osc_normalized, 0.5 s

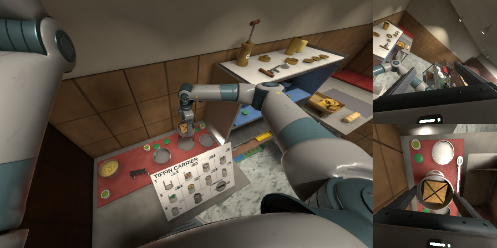R 629 -154 204, 0 0 -100, -100 0 0, 113. L 342 -88 990, -23 -94 -25, -63 -5 77, 128. Head -15 48. Camera 134 -22 807, 64 -17 -75, -26 -97 0

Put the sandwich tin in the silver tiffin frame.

[0.003, -0.005, -0.073, 0.000, 0.000, 0.000, -0.63, 0.000, 0.000, 0.000, 0.000, 0.000, 0.000, -1.00, 0.000, 0.000]
